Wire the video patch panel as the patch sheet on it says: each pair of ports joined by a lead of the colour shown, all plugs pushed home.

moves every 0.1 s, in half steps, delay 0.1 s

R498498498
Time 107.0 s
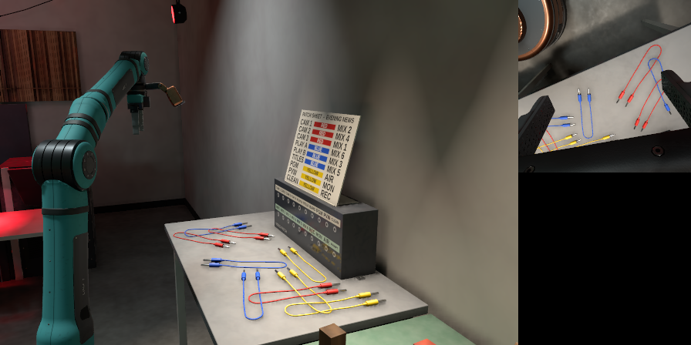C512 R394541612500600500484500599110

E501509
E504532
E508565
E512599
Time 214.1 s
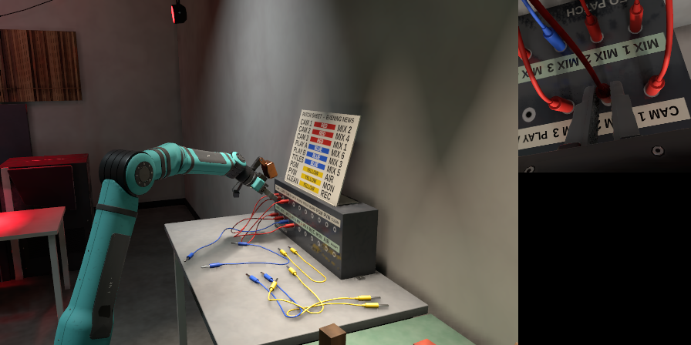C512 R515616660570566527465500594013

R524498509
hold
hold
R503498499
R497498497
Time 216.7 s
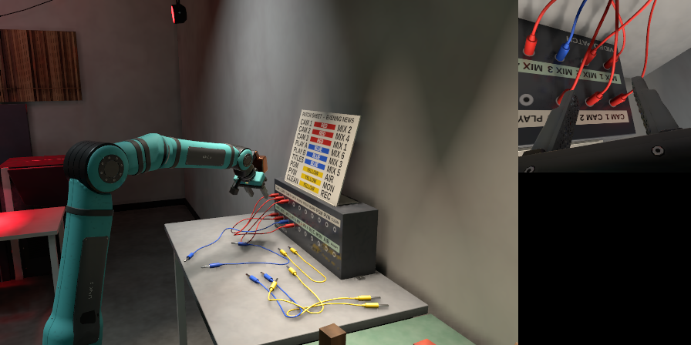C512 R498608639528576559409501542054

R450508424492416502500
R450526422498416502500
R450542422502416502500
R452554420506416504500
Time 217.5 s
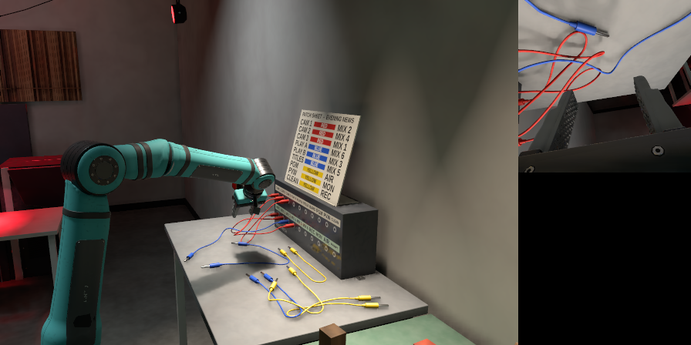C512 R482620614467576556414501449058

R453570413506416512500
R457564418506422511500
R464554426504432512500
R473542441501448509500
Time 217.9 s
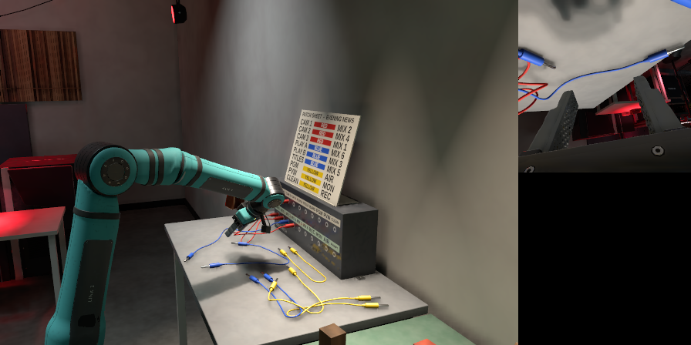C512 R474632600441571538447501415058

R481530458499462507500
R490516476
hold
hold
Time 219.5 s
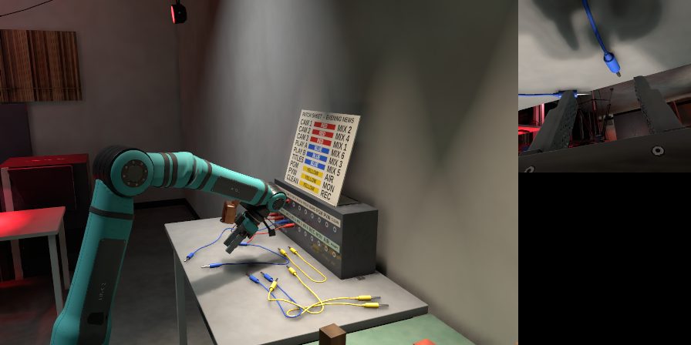C512 R471639584435574485522500403058

R501498490501484498500
hold
hold
hold
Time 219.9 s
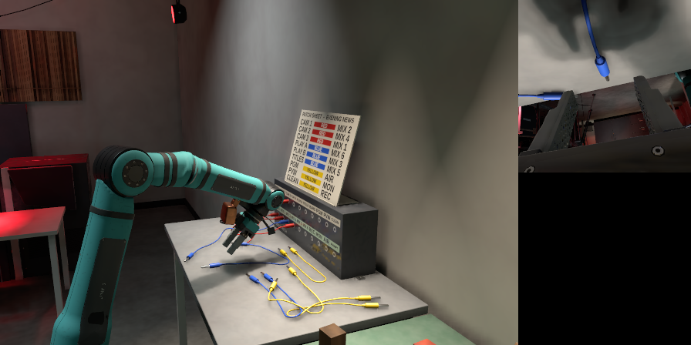C512 R471639583437575479532500405058

R487508494499498502474
R474522489499498504500
R458538486498498506500
R451546483497498508500
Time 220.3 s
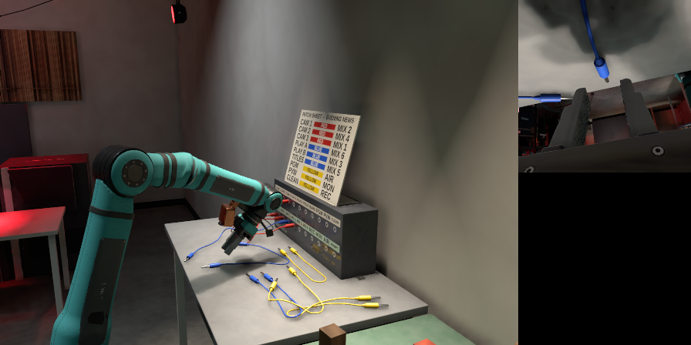C512 R469642582437574478533500406032

R457546485497500509500
R469542487497500509500
R482534491497500509500
R487524493
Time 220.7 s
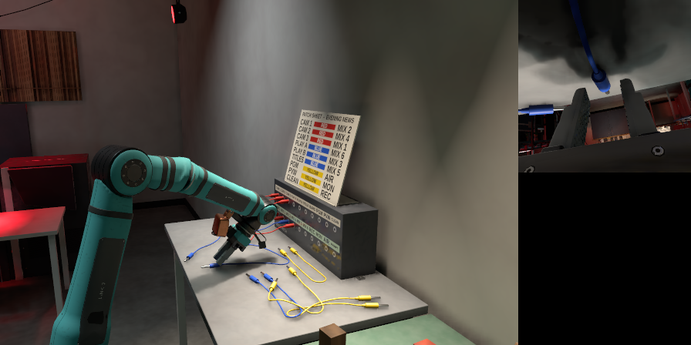C512 R462650580433570476533500406032

R492514497499500504500
hold
hold
hold
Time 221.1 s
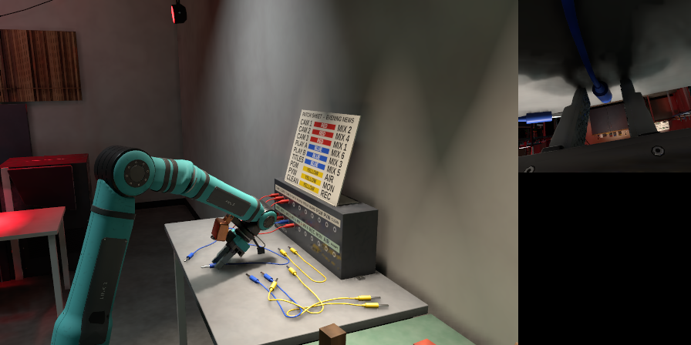C512 R461652579431568476533500406032

R499496497500500500468
hold
hold
hold
hold
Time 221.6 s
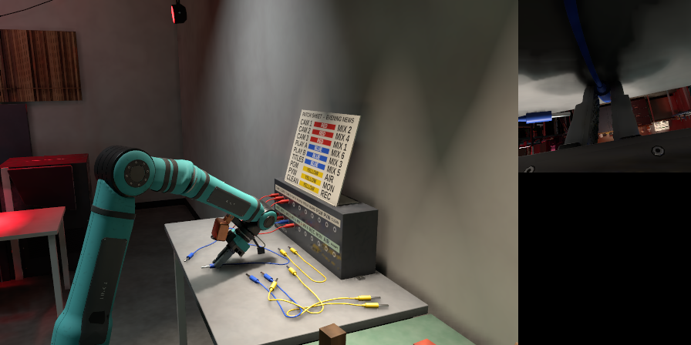C512 R461652579431568476533500406013

hold
R498488499501500498500
R498476499501502496500
R495454507502506494500
R490434518502514494500
R479414537502528494500
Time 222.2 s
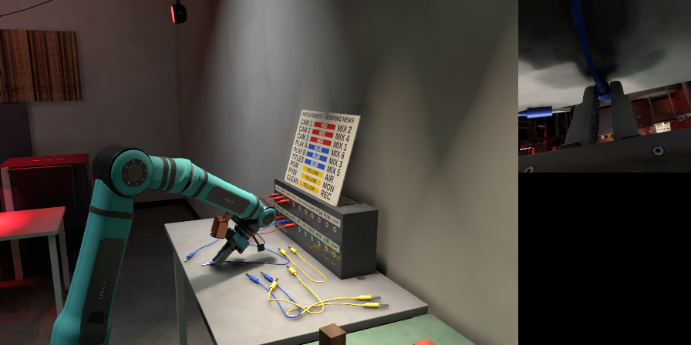C512 R461649580432570477532500405013

R467402559501544496500
R455398581502562499500
R446396599502574500500
R442396608502584500500
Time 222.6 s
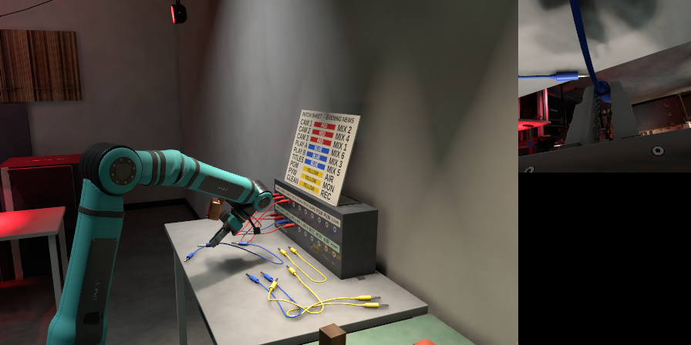C512 R456634589431572492511499401013

R441394614502586502500
R442396614502588502500
R445398615505588503500
R446402614505590502500
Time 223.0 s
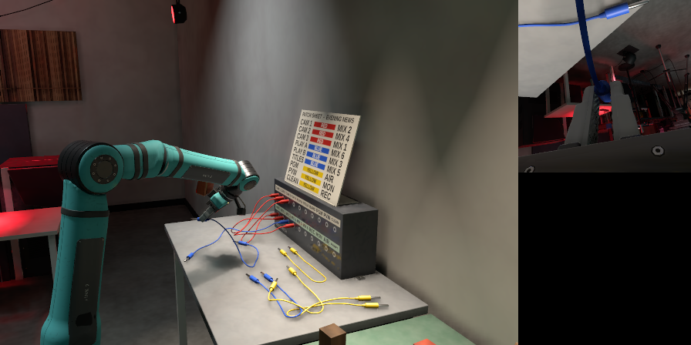C512 R447617608435572525463499407013

R450408612505590502500
R450414611506590501500
R453424609504588499500
R455432605503586500500
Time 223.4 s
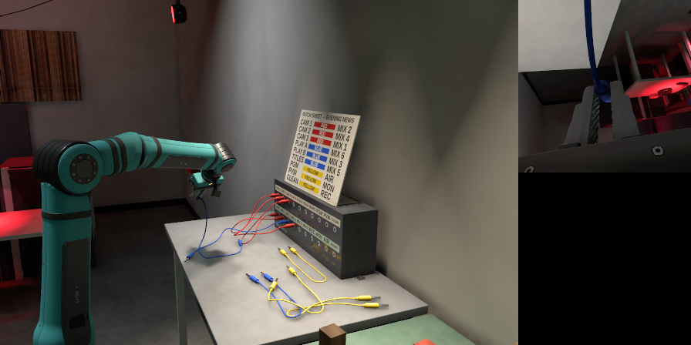C512 R438602627456571554422499437013

R457436598503582499500
R460440589504578500500
R462444582505572497500
R465450577505568497500
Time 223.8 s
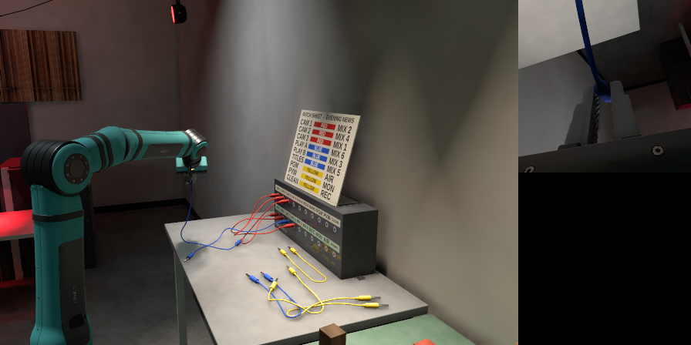C512 R431592644486572568402499481013

R474454570504566498500
R485462562504566498500
R510480539504564498500
R540502516504558497500
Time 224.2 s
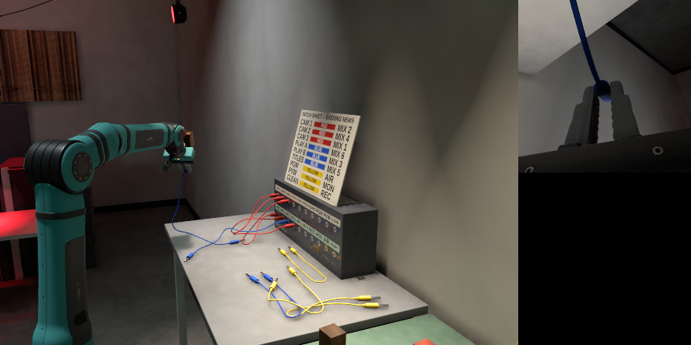C512 R426584657514571569402500520013

R575528485504548499500
R602548459502540499500
R619562444502536499500
R627568436501534497500
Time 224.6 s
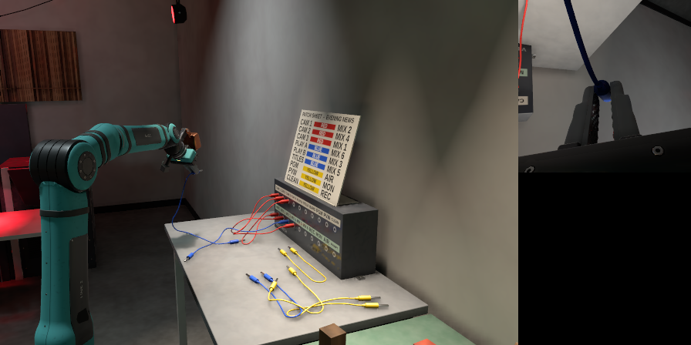C512 R437588657535569563413500549013

R627570435499534498500
R627570433499532498500
R628570434499534498500
R627570434499534498500
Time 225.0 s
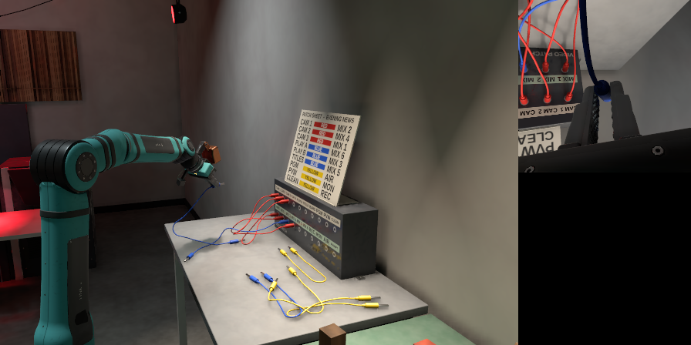C512 R456598648545569557422500563013

R627570434500534500500
R626570433500532500500
R627572431500532497500
R628572433500532497500
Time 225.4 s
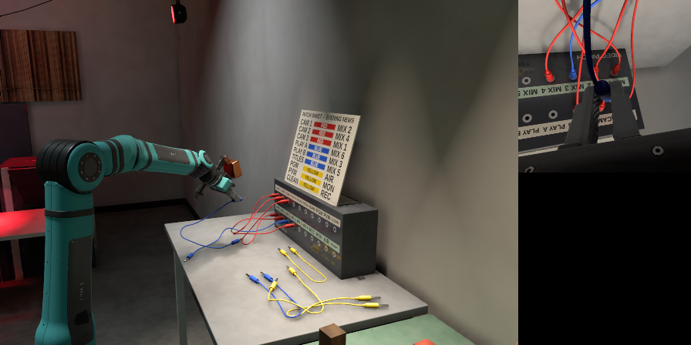C512 R477610638555569547436499577013

R625570433500532497500
R624568436498532499500
R617566444498528499500
R609562456500524500500
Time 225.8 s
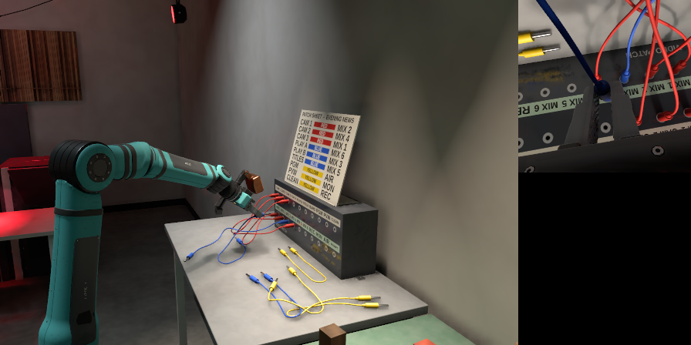C512 R502624626564568535453500588013

R591554473500518500500
R574542487501512498500
R549528496
R532516502
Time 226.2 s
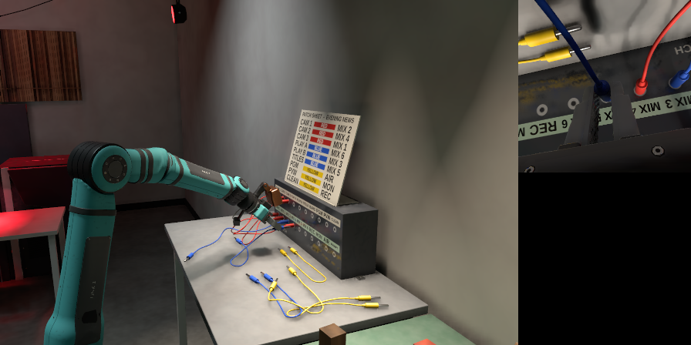C512 R517633620567569527463499593013

R515508501
R506502500
hold
hold
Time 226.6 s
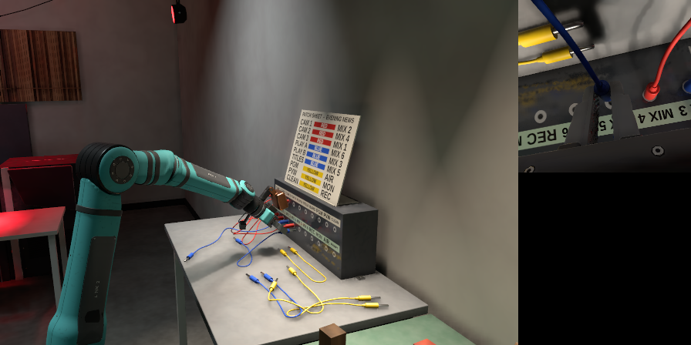C512 R523637621568568526465500593013

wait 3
R498496499
hold
hold
R498496499
hold
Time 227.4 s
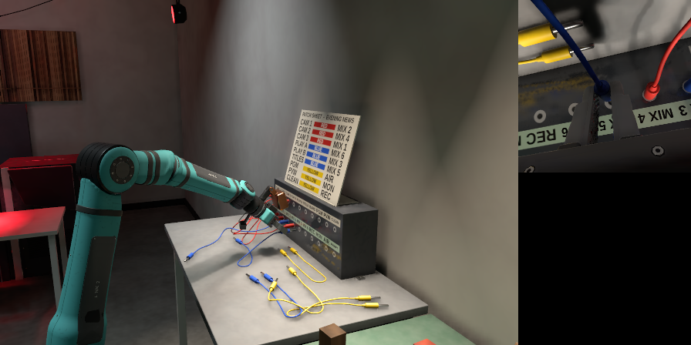C512 R523637621568568526464500593013

hold
R506496500501502498500
R516494502500502496500
R524496505
R525496507
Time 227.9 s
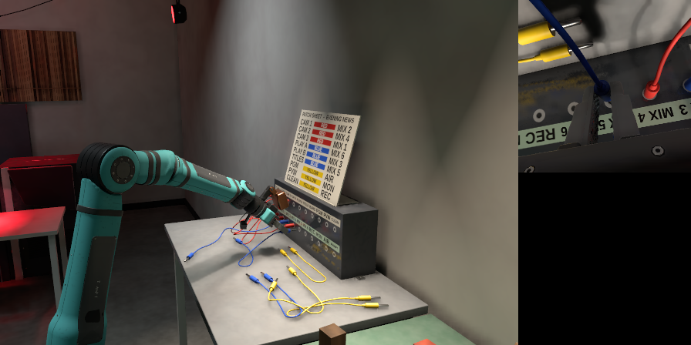C512 R524637621569567526465500594013

R529498509
R532496512
R534496511
R534496511
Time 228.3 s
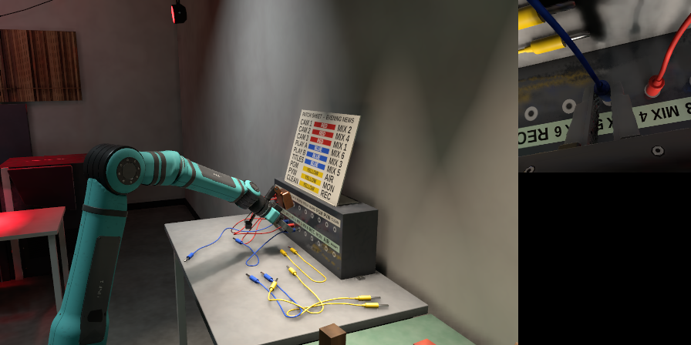C512 R529637623570567525465501594013

R529496508
R527496508
hold
hold
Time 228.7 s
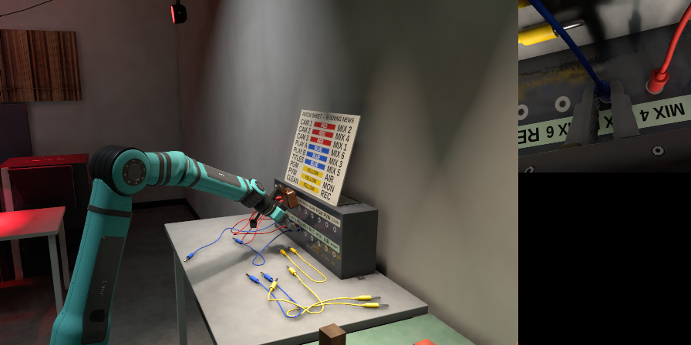C512 R533637625569568525465501594013

R504496500
R497496497
hold
R497496497
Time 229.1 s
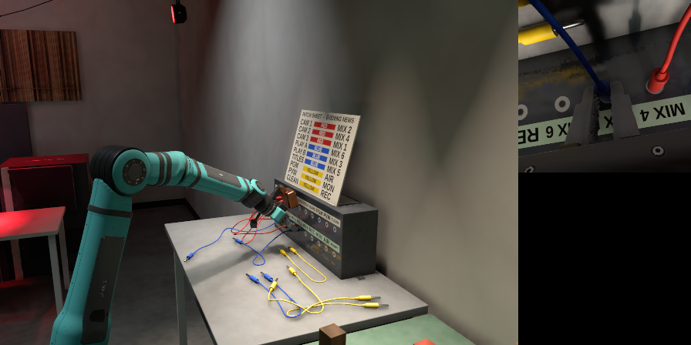C512 R533637625569567526465501594013

hold
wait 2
R499496497501500498513
R499494497
R497492497501500498508
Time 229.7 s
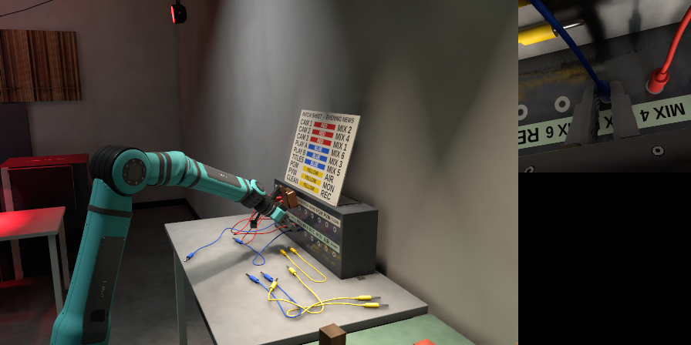C512 R533637624570567526465501594022

R488484493
R474476490500504500503
R455468483499512502500
R435466480500522504506
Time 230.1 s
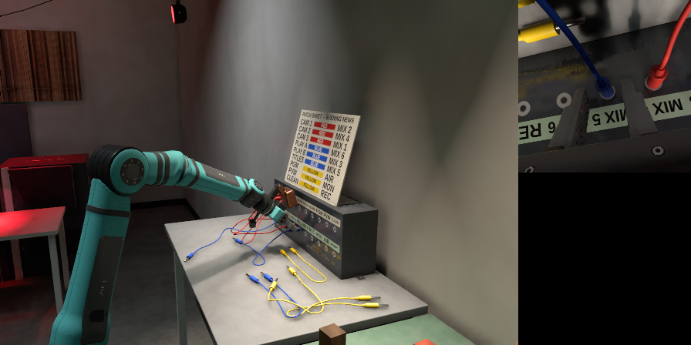C512 R531635624570567526465501594033

R416474475499538508500
R399484475499552510507
R389498474499566512500
R383506474500576514508
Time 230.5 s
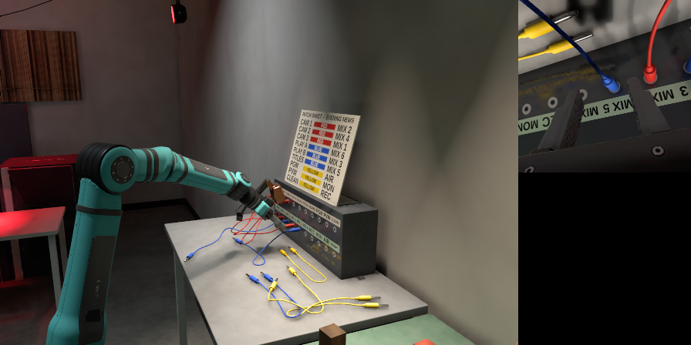C512 R518631620571569512483500599046

R377512475501582516500
R375514475503582516505
R371514479505582515500
R369514478504584515500
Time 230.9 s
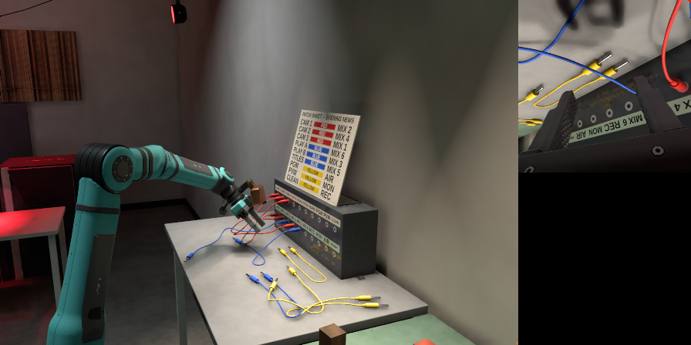C512 R498633616564575483528499596059

R368512480506584515500
R369514481508584514500
R370514483510582513500
R369514485511584512500
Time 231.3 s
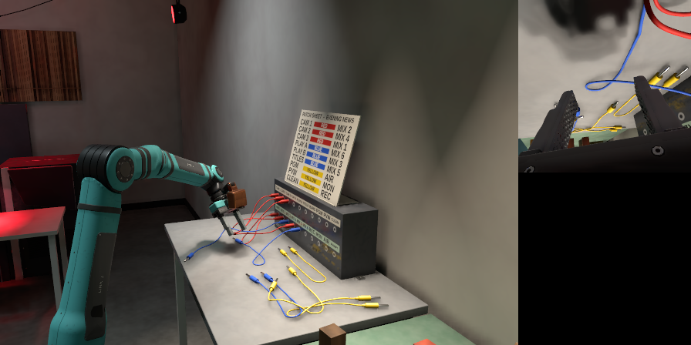C512 R476635613544581460569498572059

R366512486512584510500
R368512487514582509500
R379510489514576507500
R395508492513566506500
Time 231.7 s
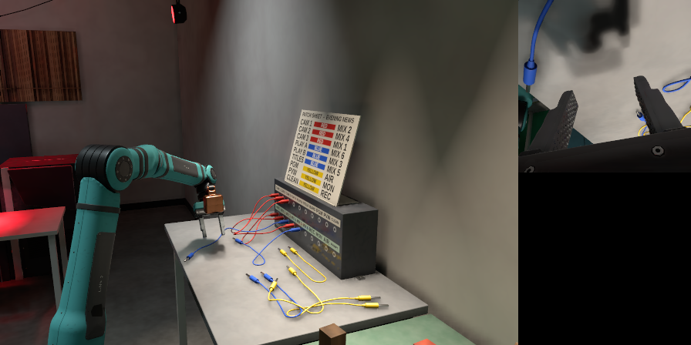C512 R455638611518586452595498532059

R419506495509552504500
R444506497506536503500
R468502499504520502500
R484500498502510502500
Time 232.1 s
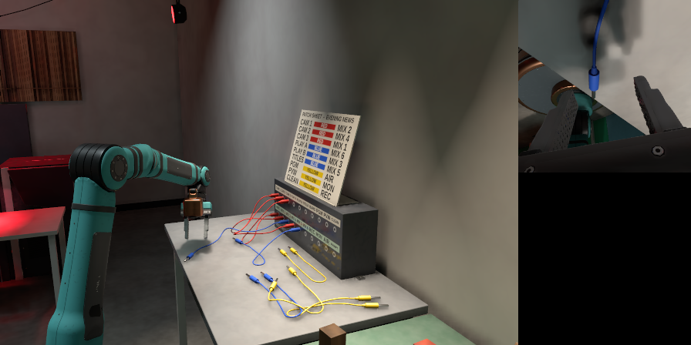C512 R440640610501589454600498499059

hold
hold
hold
R497508486496500500477
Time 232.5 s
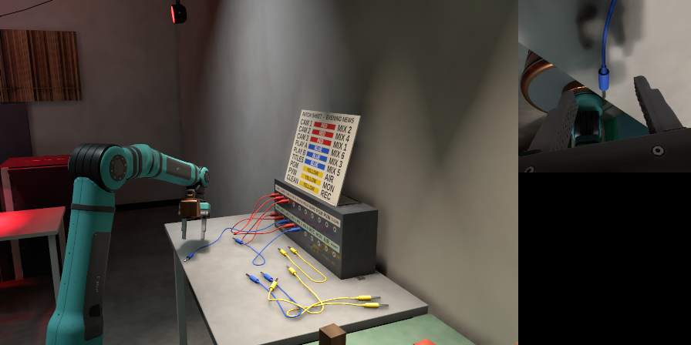C512 R438640610498589455600499495059

R499518472490500503500
R498534456482500503500
R497544448478500503500
R496546454480500501500
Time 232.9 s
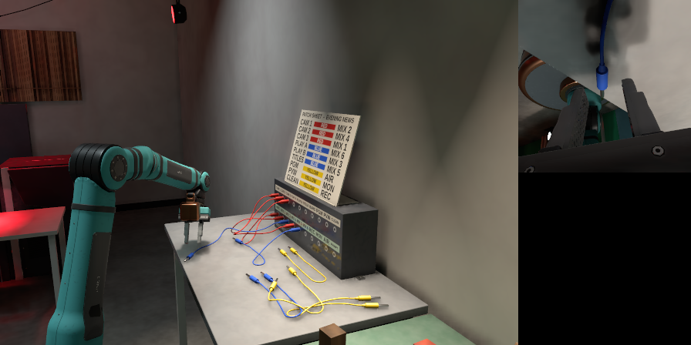C512 R438644605497586449600500495036

R494542464484500501500
R495532478488500501500
R495524486492500500500
R498514492
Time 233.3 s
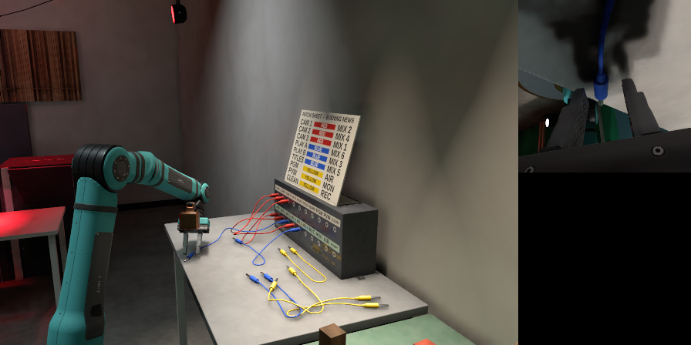C512 R437651600497581441600500495036

R498504496498500500500
hold
R498498498500500500464
hold
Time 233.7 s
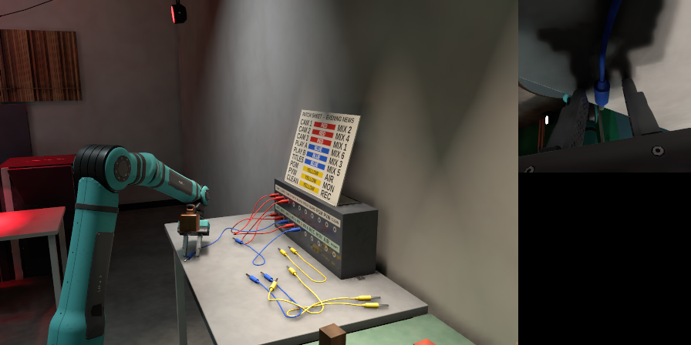C512 R437653600497580440600500495036

hold
hold
R500496498
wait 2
R498488498502500500500
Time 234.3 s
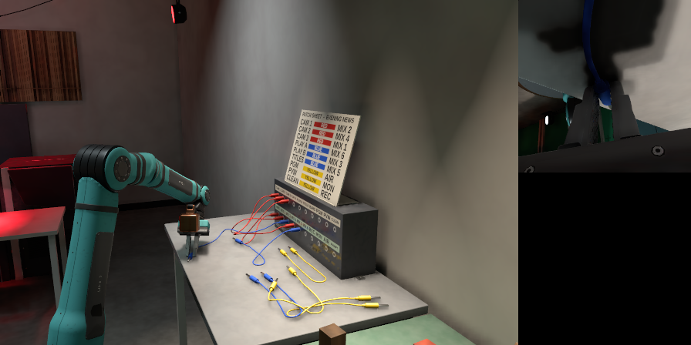C512 R437653599497580440600500495013

R500476500506498500500
R508456502510494499500
R520442505512486499500
R542434508512470500500
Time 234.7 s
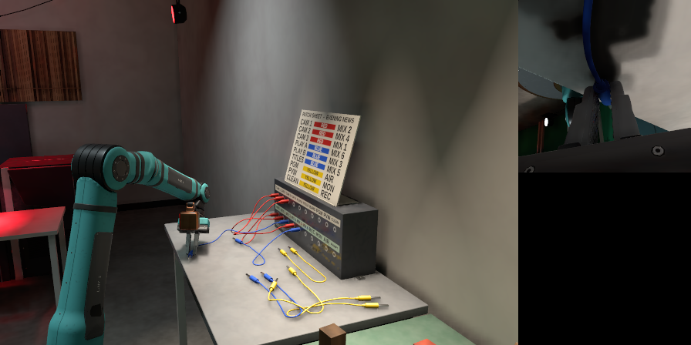C512 R437650600497582442600501496013

R564430511510454500500
R590436514506436500500
R609442519500424498500
R620448521496416497500
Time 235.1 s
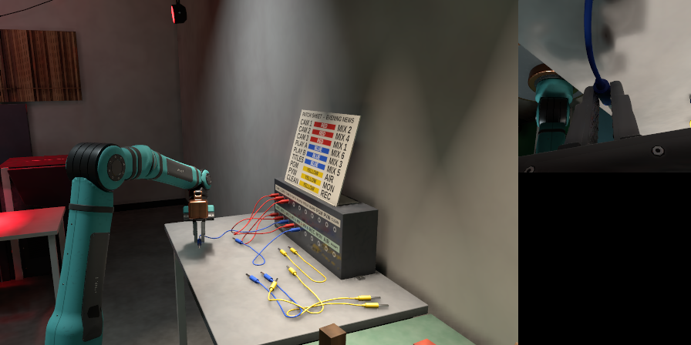C512 R447639602509585448598501519013

R625450523495412494500
R625450524496410494500
R625450526499410494500
R622448528499410494500
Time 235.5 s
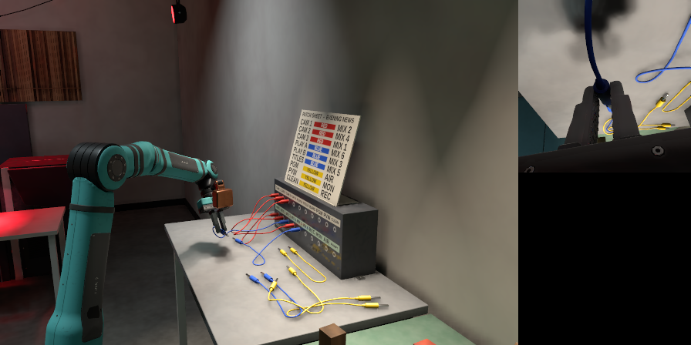C512 R468631606534584457577501564013

R622448528499410493500
R620448530500410493500
R620450529501410493500
R616450531502412493500
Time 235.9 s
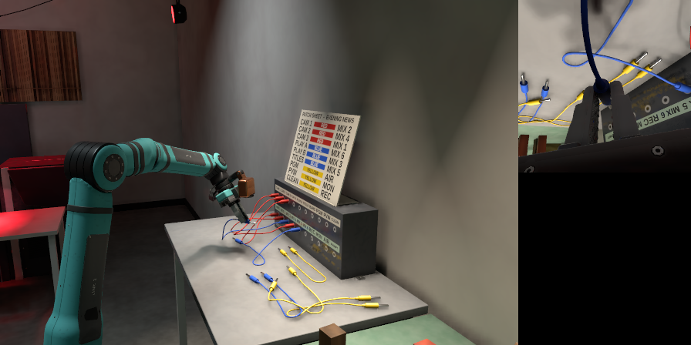C512 R489622611552583479535501594013

R614452531503414493500
R608460531503424494500
R599474528504436494500
R583490526503454494500
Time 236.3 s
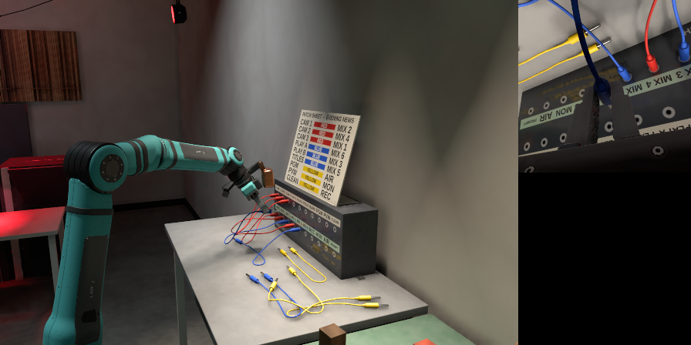C512 R508615616558581507486501599013

R567502522503470497500
R545508516
R528510510
R516504504
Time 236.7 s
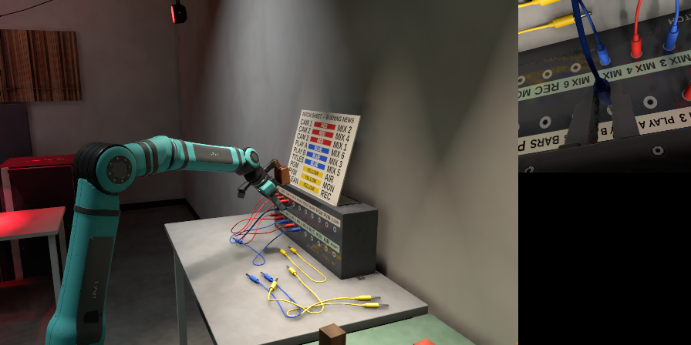C512 R521615620556580520465500594013

hold
hold
hold
R506498500501498498500
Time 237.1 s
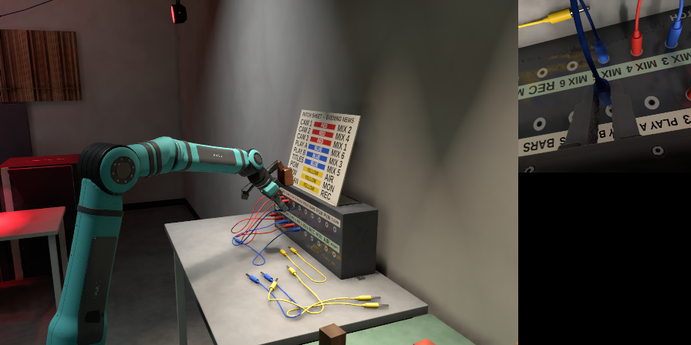C512 R523616621556580521465500594013

R516498504
R524498505
R525496507
R529496509
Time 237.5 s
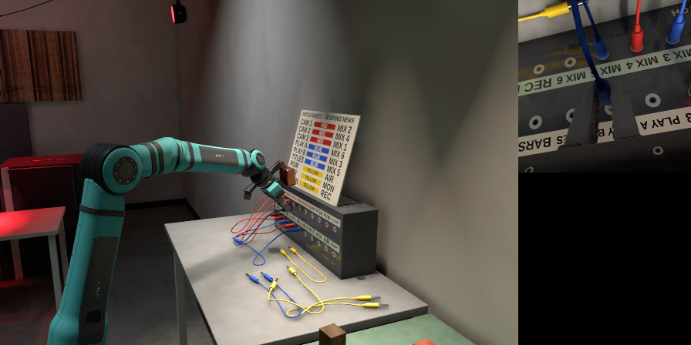C512 R526616622557580522464500593013

R532498512
R534498511
R534498511
R529498509
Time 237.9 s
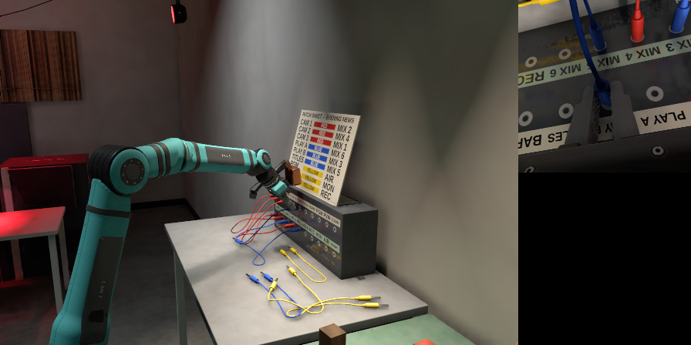C512 R531616624556580521464500593013

R524498509
R515498506
R507498503
R502498501
R496498499
